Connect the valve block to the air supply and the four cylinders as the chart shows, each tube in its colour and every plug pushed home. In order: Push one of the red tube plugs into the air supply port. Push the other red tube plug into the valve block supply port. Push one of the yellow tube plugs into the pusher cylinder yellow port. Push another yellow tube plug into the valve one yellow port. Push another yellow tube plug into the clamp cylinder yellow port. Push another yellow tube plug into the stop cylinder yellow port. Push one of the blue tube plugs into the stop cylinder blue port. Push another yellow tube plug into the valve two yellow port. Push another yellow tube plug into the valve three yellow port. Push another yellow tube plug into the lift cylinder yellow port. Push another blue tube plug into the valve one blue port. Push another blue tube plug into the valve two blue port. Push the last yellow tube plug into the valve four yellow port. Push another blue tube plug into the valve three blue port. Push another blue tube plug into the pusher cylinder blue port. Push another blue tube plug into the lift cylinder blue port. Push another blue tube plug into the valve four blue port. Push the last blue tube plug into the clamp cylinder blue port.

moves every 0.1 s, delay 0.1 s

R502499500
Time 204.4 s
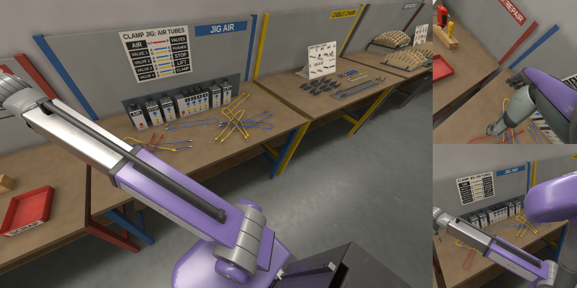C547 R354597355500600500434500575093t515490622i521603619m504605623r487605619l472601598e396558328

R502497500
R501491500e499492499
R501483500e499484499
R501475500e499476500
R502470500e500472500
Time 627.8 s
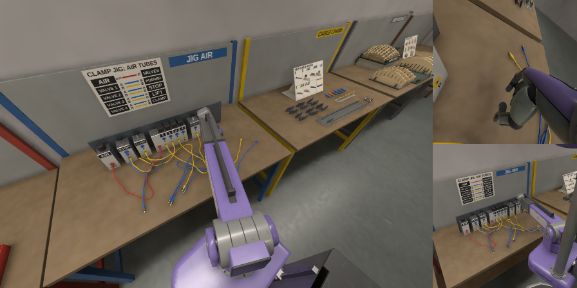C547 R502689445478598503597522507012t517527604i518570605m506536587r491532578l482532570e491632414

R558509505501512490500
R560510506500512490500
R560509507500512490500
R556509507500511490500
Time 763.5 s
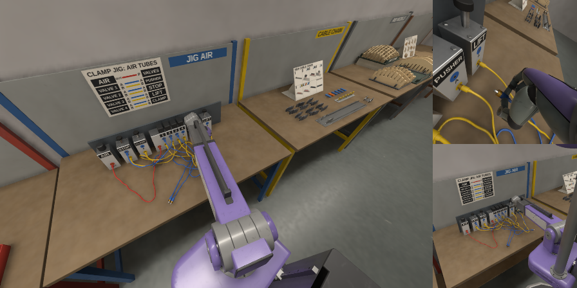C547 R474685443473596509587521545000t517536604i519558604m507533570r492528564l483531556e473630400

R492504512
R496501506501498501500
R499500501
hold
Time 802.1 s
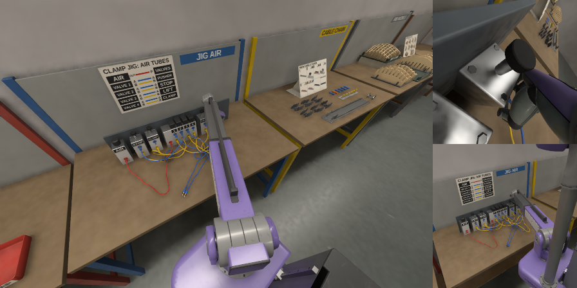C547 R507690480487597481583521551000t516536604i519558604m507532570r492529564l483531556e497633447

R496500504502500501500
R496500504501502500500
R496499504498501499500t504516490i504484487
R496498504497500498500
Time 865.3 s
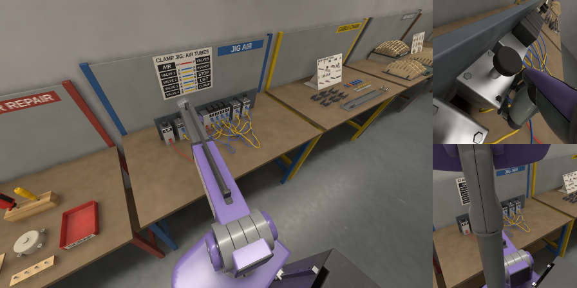C547 R467682466481598491585521549000t517538604i519559605m507533570r492529564l483531556e464626430

R497500504
hold
hold
R500500499
R503500496
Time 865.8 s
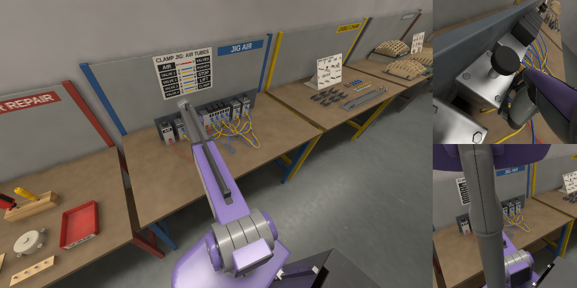C547 R467682466480598492585521549000t517538604i519559605m507533570r492529564l483531556e464626430

R503500495
hold
hold
hold
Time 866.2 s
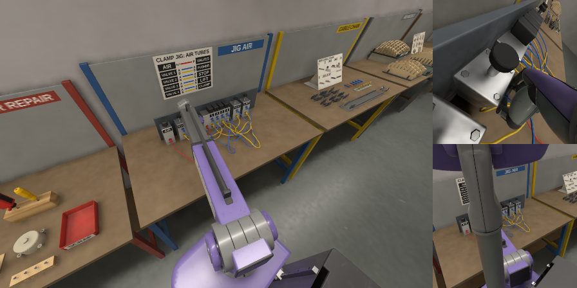C547 R468682465480598492584521549000t520537604i519559605m507533570r492529564l483531556e465626428

R501498499
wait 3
R501499499
hold
hold
Rt500516484
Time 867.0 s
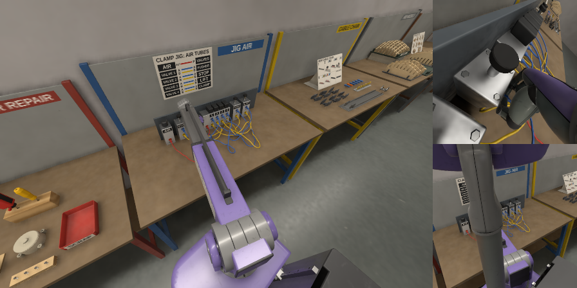C547 R467682465480598492584521549000t519538604i519559605m507533570r492529564l483531556e465626428

hold
Rt500510493i502492497r500500499
R501499497t501500500i500499500r500500499
R502499497t500499500i500501500r499500500
Rr499500500
Rt500499499i500501500r500500499
Rt500499500i500502500r500500499
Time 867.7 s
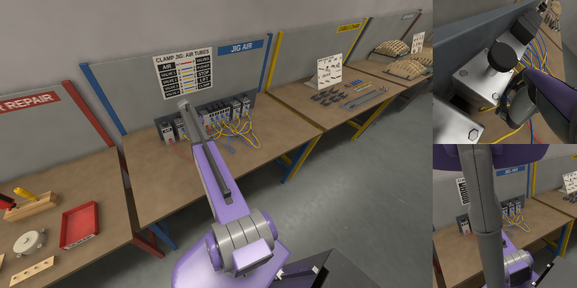C547 R468682464480598492584521549000t520536604i519560605m507533570r492529564l483531557e465626428

Rt500495500i499505501m500500501r500500501l500500501
R500499499t499492500i498509500m500501508r500501507l499501504
Rt499492501m500502509r500501505l500500506
Rt498495500m500502509r499502509l500500509
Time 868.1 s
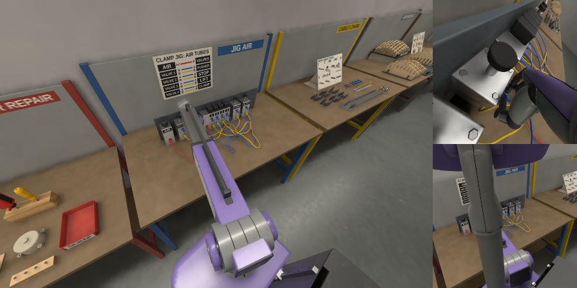C547 R468682464480598492584521549007t519529604i517568606m507533576r492529569l482532560e465626428

Ri500501500m500502506r499502508l500501507
Rm500501503r499501503
Rm500501503r500501503l500501502
Rm499501503r500500502l500500502
R501495499l500500502
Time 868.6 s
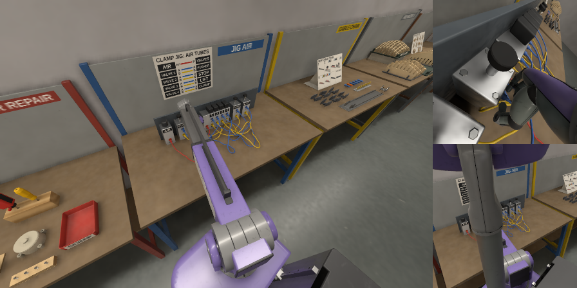C547 R468682464480598492584521549011t517526604i517569606m507535582r491531576l482532567e465626428

R501488498m500501503l500500504
R504479494
R508470487m500501502l500500502
R513464479501500500500m500500502
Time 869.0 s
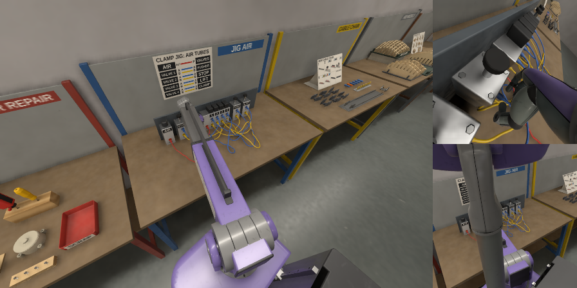C547 R469676462480598492584521549011t517526604i517569606m507536585r491531578l482532570e466620426

R516462474
R517460471502500499500
R517459469502500499500
R518461467502501498500
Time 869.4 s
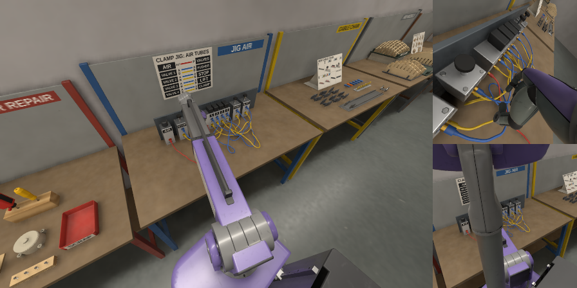C547 R475662453481598494585519550011t517526604i517569606m507536587r491531578l482532570e471608415

R520466465502501498500
R521477465503500498500
R520491466
R516501471502500499500
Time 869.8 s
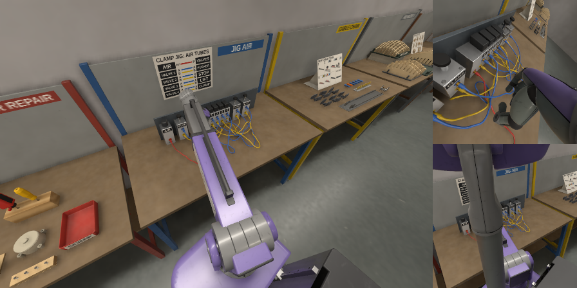C547 R482652440483599498585516550011t517526604i517569606m507536587r491531578l482532570e477601400

R513505478501501499500
R508505486
R505503493500500499500
hold
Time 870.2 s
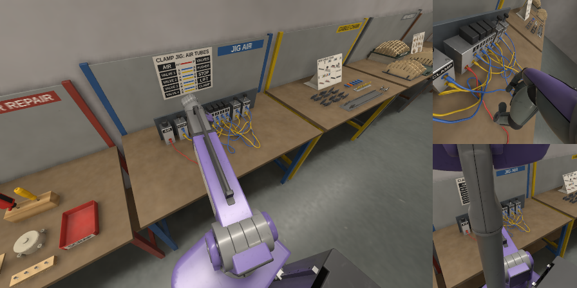C547 R486654434484599499586514550011t517526604i517569606m507536587r491531578l482532570e480603393

hold
hold
hold
hold
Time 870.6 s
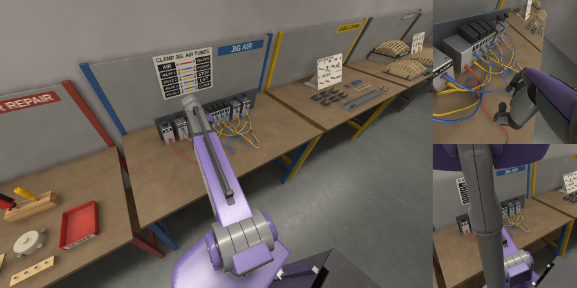C547 R486654434484599499586514550011t517526604i517569606m507536587r491531578l482532570e480604393

hold
hold
hold
hold
